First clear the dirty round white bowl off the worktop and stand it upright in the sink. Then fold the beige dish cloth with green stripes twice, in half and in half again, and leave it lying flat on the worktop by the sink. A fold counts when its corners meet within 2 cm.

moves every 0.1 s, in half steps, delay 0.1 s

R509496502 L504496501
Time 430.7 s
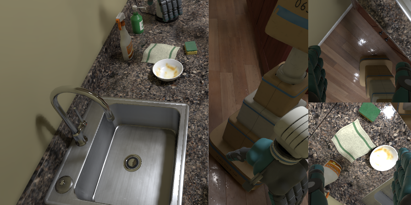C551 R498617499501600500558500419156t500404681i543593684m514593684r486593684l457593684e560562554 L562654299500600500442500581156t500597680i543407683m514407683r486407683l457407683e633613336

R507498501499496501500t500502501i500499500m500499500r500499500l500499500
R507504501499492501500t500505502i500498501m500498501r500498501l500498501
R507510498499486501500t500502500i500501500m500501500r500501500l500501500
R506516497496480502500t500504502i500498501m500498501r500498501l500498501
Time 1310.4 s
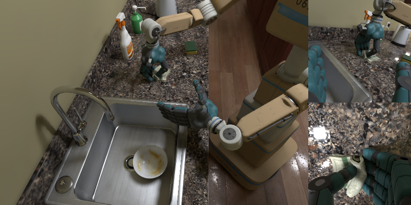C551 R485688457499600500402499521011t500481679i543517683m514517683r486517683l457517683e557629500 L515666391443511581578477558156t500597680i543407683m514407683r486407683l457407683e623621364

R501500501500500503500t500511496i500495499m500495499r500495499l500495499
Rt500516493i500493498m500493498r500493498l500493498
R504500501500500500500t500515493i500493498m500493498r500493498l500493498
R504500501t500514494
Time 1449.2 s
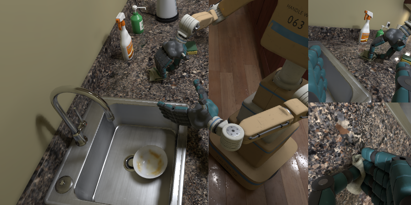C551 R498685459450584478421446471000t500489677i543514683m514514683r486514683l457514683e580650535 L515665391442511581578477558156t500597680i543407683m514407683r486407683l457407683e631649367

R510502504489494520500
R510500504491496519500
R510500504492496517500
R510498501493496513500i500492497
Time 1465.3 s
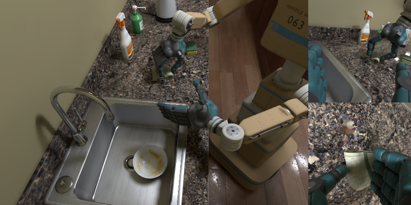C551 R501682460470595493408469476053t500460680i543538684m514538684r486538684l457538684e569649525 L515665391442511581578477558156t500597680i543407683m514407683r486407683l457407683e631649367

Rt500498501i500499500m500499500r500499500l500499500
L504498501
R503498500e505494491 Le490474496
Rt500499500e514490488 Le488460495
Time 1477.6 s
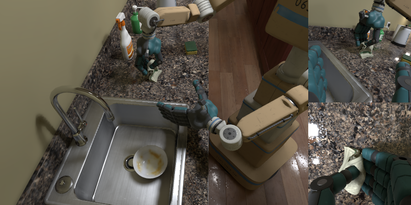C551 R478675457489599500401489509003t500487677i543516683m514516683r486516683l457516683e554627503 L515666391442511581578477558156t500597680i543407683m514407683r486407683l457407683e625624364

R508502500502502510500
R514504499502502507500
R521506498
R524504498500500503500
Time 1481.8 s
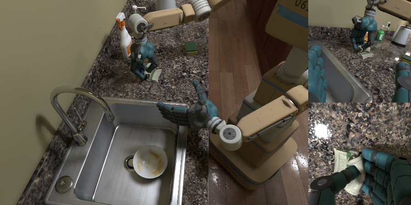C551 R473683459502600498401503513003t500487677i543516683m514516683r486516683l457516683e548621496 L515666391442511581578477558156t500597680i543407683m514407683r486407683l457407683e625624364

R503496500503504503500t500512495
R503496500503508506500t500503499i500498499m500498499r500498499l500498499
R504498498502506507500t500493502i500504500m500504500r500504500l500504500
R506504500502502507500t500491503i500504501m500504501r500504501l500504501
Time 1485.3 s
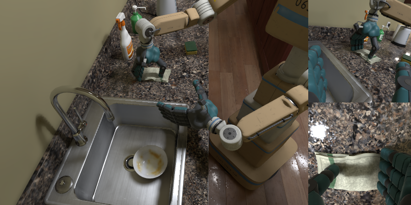C551 R479688458499600500401499516091t500439680i543556683m514556683r486556683l457556683e553627497 L515666391442511581578477558156t500597680i543407683m514407683r486407683l457407683e624624364

R511498500t500491500i500501501m500510500r500510500l500510500
R513500501t500493499
Rt500502500m500501500r500501500l500501500
Rt500506501i500496500m500497500r500497500l500497500
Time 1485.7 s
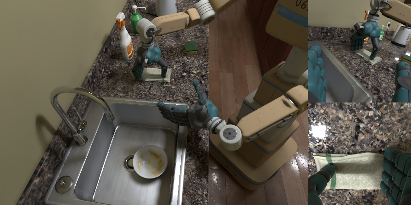C551 R480688458499600500401499516108t500431680i543564683m514564683r486564683l457564683e554628498 L515666391442511581578477558156t500597680i543407683m514407683r486407683l457407683e624624364

Rm500496500r500496500l500496500
Rt500505501
hold
hold
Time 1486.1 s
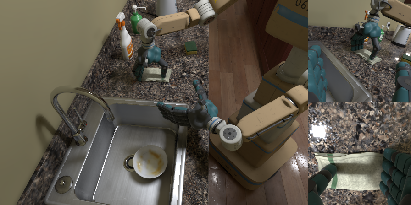C551 R480688458499600500401499516101t500435680i543561683m514561683r486561683l457561683e554628498 L515666391442511581578477558156t500597680i543407683m514407683r486407683l457407683e624624364

R506500500499500499500t500503500
R508500500t500502500i500499500
R508500500t500499500i500501500m500501500r500501500l500501500
R510500498t500498500i500502500m500502500r500502500l500502500
hold
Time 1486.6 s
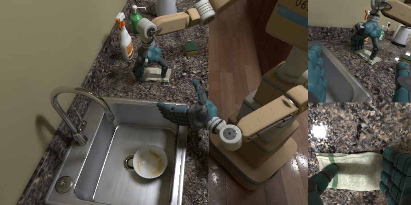C551 R481688458499600500401499516100t500436680i543561683m514561683r486561683l457561683e554628498 L515666391442511581578477558156t500597680i543407683m514407683r486407683l457407683e624624364

R508500500
Rt500498500
Rt500498500
Rt500498500
Rm500500501r500500501l500500501
Rt500498500
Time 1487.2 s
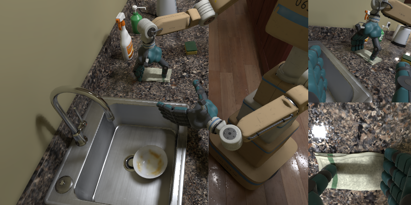C551 R481688457499600500401500516104t500434680i543564683m514564683r486564683l457564683e554628499 L515666391442511581578477558156t500597680i543407683m514407683r486407683l457407683e624624364

R504496501
R504492501t500498500
R504484501
R504478498t500495500i500503500m500503500r500503500l500503500
R501472499t500493500i500507500m500507500r500507500l500507500
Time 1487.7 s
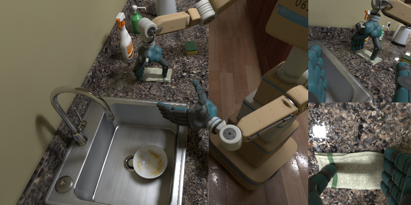C551 R481687458500600500401500516105t500433680i543564684m514564684r486564684l457564684e554628499 L515666391442511581578477558156t500597680i543407683m514407683r486407683l457407683e624624364

R500468500t500497500i500503500m500503500r500503500l500503500
R497466500t500494500i500507500m500507500r500507500l500507500 L511492502
R494468500499500501500t500497500i500503500m500503500r500503500l500503500
R494474500t500492500i500508500m500508500r500508500l500508500
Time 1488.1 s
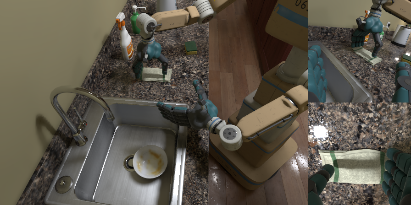C551 R480680457499600499401500516117t500428681i543570684m514570684r486570684l457570684e552625500 L515666391442511581578477558156t500597680i543407683m514407683r486407683l457407683e625624364

R494478503t500496500i500503500m500503500r500503500l500503500
R496482504t500492500i500507500m500507500r500507500l500507500
R499486504499500501500t500488500i500511500m500511500r500511500l500511500
Rt500488500
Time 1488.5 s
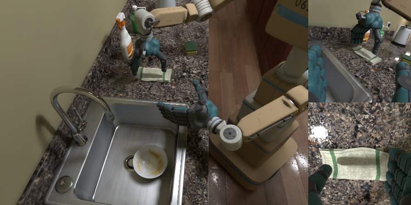C551 R479677458499600499401499516126t500423681i543575684m514575684r486575684l457575684e551624500 L515666391442511581578477558156t500597680i543407683m514407683r486407683l457407683e625624364

Ri500508499m500508499r500508499l500508499
hold
hold
R503496497t500503500i500497500m500497500r500497500l500497500
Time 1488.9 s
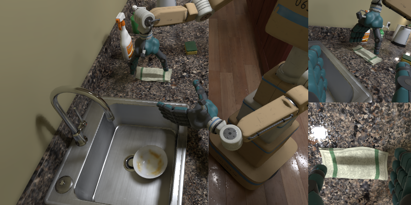C551 R478677458499600498401499516149t500411681i543585684m514585684r486585684l457585684e551624501 L515666391442511581578477558156t500597680i543407683m514407683r486407683l457407683e625624364

R504498496t500503501i500498501m500498501r500498501l500498501
R504500493t500510503i500496501m500496501r500496501l500496501
R504502493501500501500t500503500i500496500m500496500r500496500l500496500
R502504491t500508499i500490500m500490500r500490500l500490500
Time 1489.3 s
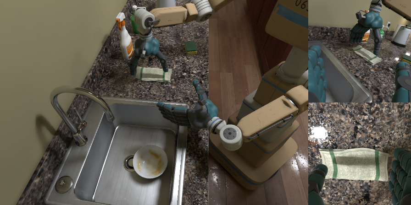C551 R478677457499600498401499516144t500414681i543584684m514584684r486584684l457584684e551624500 L515666391442511581578477558156t500597680i543407683m514407683r486407683l457407683e625624364

R502504491t500508498i500490499m500490499r500490499l500490499
R501504493t500509499i500489500m500489500r500489500l500489500
R503506494t500510499i500489499m500489499r500489499l500489499
R504508496503502500500t500511500i500488500m500488500r500488500l500488500
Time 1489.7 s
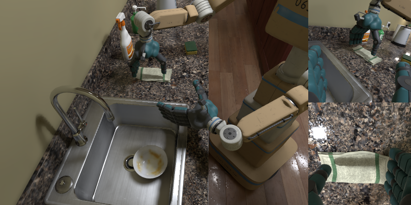C551 R478679456498600499401498516124t500423681i543572684m514572684r486572684l457572684e551624498 L515666391442511581578477558156t500597680i543407683m514407683r486407683l457407683e625624364

R504510498t500511500i500488500m500488500r500488500l500488500
R506508500t500511500i500488500m500488500r500488500l500488500
R507508501t500511500i500488500m500488500r500488500l500488500
R504508501t500511500i500488500m500488500r500488500l500488500
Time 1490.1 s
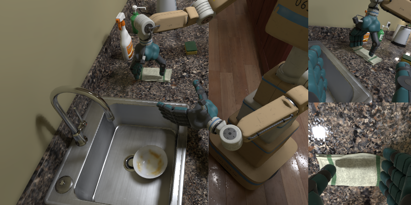C551 R478682455499600500401499517099t500434681i543558684m514558684r486558684l457558684e551625496 L515666391442511581578477558156t500597680i543407683m514407683r486407683l457407683e625624364

R504508501t500511500i500488500m500488500r500488500l500488500
R503506500t500511500i500488500m500488500r500488500l500488500
R504504498t500511500i500490500m500490500r500490500l500490500
R504502498t500512500i500495500m500495500r500495500l500495500
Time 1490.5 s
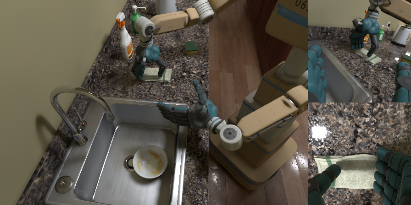C551 R478684455499600500401499517073t500445681i543544684m514544684r486544684l457544684e552626496 L515666391442511581578477558156t500597680i543407683m514407683r486407683l457407683e625624364

R504502501t500512500i500496500m500496500r500496500l500496500
Rt500505499i500497499m500497499r500497499l500497499
Rt500502500i500498500m500498500r500498500l500498500
R503496500t500501500
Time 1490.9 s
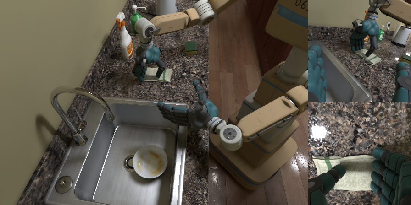C551 R478686455499600500401499517056t500456681i543538684m514538684r486538684l457538684e552626496 L515666391442511581578477558156t500597680i543407683m514407683r486407683l457407683e625624364

R503498500t500508499i500498500m500498500r500498500l500498500
R504500498t500502500i500500501m500500501r500500501l500500501
R504502498t500503500i500498500m500498500r500498500l500498500
R503504500i500501500m500501500r500501500l500501500
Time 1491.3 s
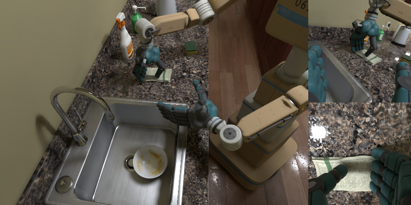C551 R478686455498600500401498517052t500459680i543537684m514537684r486537684l457537684e553626495 L515666391442511581578477558156t500597680i543407683m514407683r486407683l457407683e625624364

R504504501
R504502501
R504502501
R504504501
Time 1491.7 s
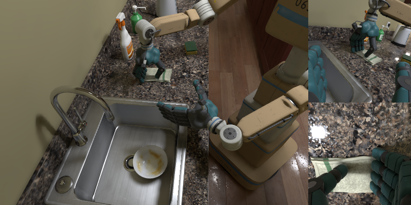C551 R478688455499600500401498517052t500460680i543537684m514537684r486537684l457537684e553627495 L515666391442511581578477558156t500597680i543407683m514407683r486407683l457407683e625624364

R504504501
R504504501
hold
Rt500499500
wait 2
R501504501t500501500i500499500m500499500r500499500l500499500
Rt500505500i500498500m500498500r500498500l500498500
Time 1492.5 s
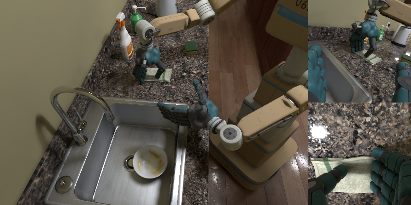C551 R478688455499600500401499517052t500460680i543537684m514537684r486537684l457537684e553627495 L515666391442511581578477558156t500597680i543407683m514407683r486407683l457407683e625624364

R500502503500500500500t500510498i500496499m500496499r500496499l500496499
Rt500516497i500494499m500494499r500494499l500494499
R500502503t500519495i500492498m500492498r500492498l500492498
Rt500516496i500492499m500492499r500492499l500492499
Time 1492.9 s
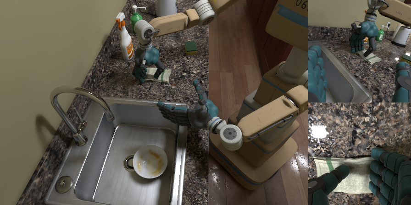C551 R478688455499600500401499516042t500466679i543534683m514534683r486534683l457534683e552626494 L515666391442511581578477558156t500597680i543407683m514407683r486407683l457407683e625624364

R501500501499500499500i500493499m500493499r500493499l500493499
R501498501t500506499i500495500m500495500r500495500l500495500
R499498501t500502501
R499500501t500499502
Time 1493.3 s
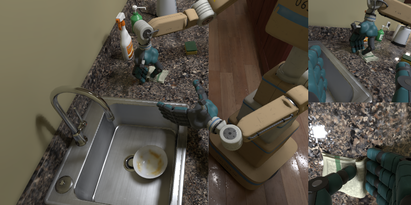C551 R477688455500600500401500516019t500480676i543525682m514525682r486525682l457525682e551625494 L515666391442511581578477558156t500597680i543407683m514407683r486407683l457407683e625624364

Rt500498502i500499501m500499501r500499501l500499501
R501498501499500499500t500497502
R499500501t500498501
R499500501500500497500i500500501m500500501r500500501l500500501
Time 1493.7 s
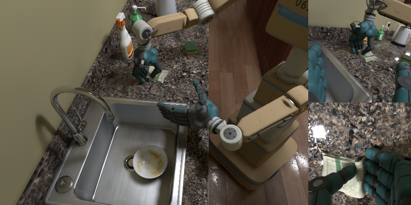C551 R476688456500600500401500516018t500479677i543523682m514523682r486523682l457523682e551625494 L515666391442511581578477558156t500597680i543407683m514407683r486407683l457407683e625624364

Rt500498502
Rt500497502
hold
hold
R504502501
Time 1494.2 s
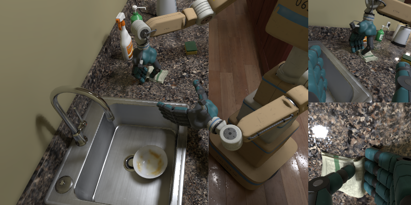C551 R475688456501600500401501516020t500476679i543522683m514522683r486522683l457522683e550623493 L515666391442511581578477558156t500597680i543407683m514407683r486407683l457407683e625624364

R501500501t500500501
R500500503t500503499i500499500m500499500r500499500l500499500
R499500501499500499500t500507498i500497500m500497500r500497500l500497500
R499500501t500513495i500495499m500495499r500495499l500495499
R499500501499500499500t500514495i500494499m500494499r500494499l500494499
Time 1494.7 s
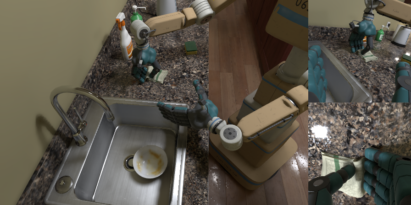C551 R474688456502600500401502516017t500478679i543521682m514521682r486521682l457521682e549623492 L515666391442511581578477558156t500597680i543407683m514407683r486407683l457407683e625624364

R500498500500500497500t500513496i500494499m500494499r500494499l500494499
Rt500509497
Rt500506498
R506498500499500499500t500504500
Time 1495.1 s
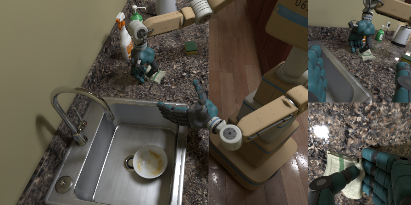C551 R473688456503600500401503516004t500486676i543516682m514516682r486516682l457516682e548621491 L515666391442511581578477558156t500597680i543407683m514407683r486407683l457407683e625624364

Rt500502500i500498500m500498500r500498500l500498500
Rt500503500
Rt500504499i500497500m500497500r500497500l500497500
Rt500508497i500496499m500496499r500496499l500496499
Ri500495499m500495499r500495499l500495499
Rt500513495i500493498m500493498r500493498l500493498
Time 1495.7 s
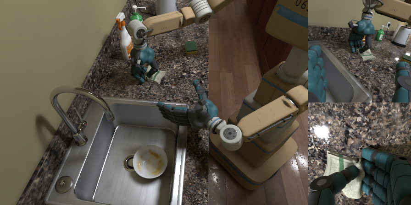C551 R473688456504600499401504516004t500486677i543515683m514516683r486516683l457515683e547621491 L515666391442511581578477558156t500597680i543407683m514407683r486407683l457407683e625624364

hold
Rt500514494m500493497r500493497
Ri500493498l500493498
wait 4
R507496501
R506490503500500503500
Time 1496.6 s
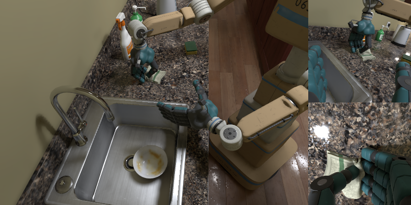C551 R473688456504600499401504516002t500486677i543514683m514514683r486514683l457514683e547621491 L515666391442511581578477558156t500597680i543407683m514407683r486407683l457407683e625624364

R506484503
R507478501500502506500t500514494
R504472498500502506500
R503470500500500506500
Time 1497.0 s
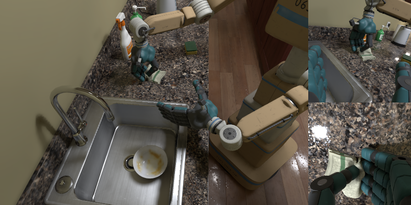C551 R474685456500600500401500517002t500487677i543514683m514514683r486514683l457514683e548622493 L515666391442511581578477558156t500597680i543407683m514407683r486407683l457407683e625624364

R501466499502500507500
R504466498502498507500
R504464498499496510500
R503464500499496513500
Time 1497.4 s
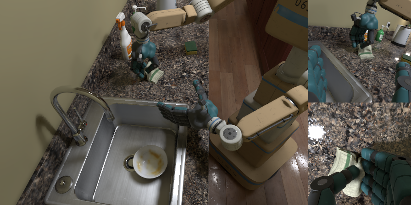C551 R473678456495600500401495515002t500487677i543514683m514514683r486514683l457514683e549623495 L515666391442511581578477558156t500597680i543407683m514407683r486407683l457407683e625624364

R503464500499496513500
R503464497499496513500
R501468496499496513500
R500470494499494513500m500493497r500493497
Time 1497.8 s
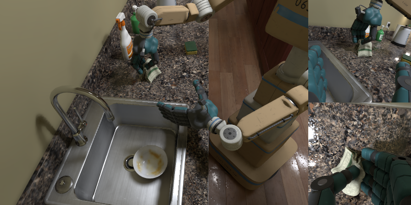C551 R473671455485599499402485513002t500487677i543514683m514515683r486515683l457514683e551624500 L515666391442511581578477558156t500597680i543407683m514407683r486407683l457407683e625624364

R500474494498494514500
R503480494498492514500
R500480492498490514500
R495480490495490514500
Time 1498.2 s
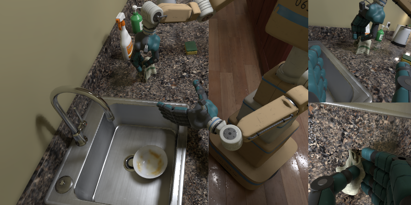C551 R472667454474597497404475507001t500487677i543515683m514515683r486515683l457515683e553626504 L515666391442511581578477558156t500597680i543407683m514407683r486407683l457407683e625624364

R492480488495490514500
R490482488495490514500m500492497
R488486489496490516500
R490488491496488516500i500492497r500492497
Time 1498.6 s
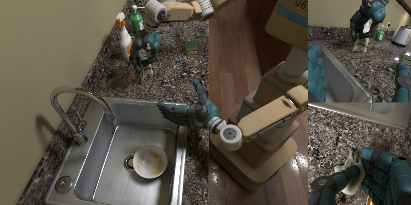C551 R469664451465593491406465501001t500488677i543515683m514515683r486515683l457515683e555627506 L515666391442511581578477558156t500597680i543407683m514407683r486407683l457407683e625624364

R491488489495488517500l500492497
R491488489495490517500
R491494492496488513500
R491496489496486513500
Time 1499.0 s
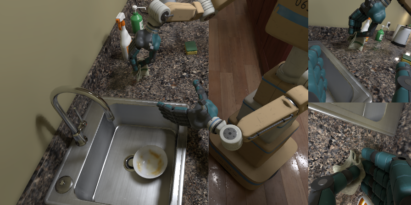C551 R466662449454588485412453494001t500488677i543514683m514515683r486514683l457514683e558628510 L515666391442511581578477558156t500597680i543407683m514407683r486407683l457407683e625624364

R491498492498484511500
R493496490498484511500
R495496490498484511500
R497498489498486511500
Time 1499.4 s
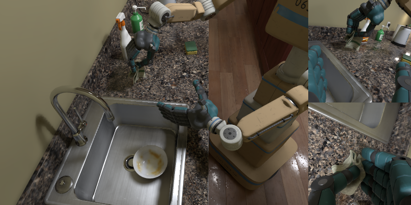C551 R463662447450584478417447486001t500488677i543514683m514514683r486514683l457514683e559629511 L515666391442511581578477558156t500597680i543407683m514407683r486407683l457407683e625624364

R497500489498486511500
R497500486498484511500
R497500486499484513500
R498500487499484513500
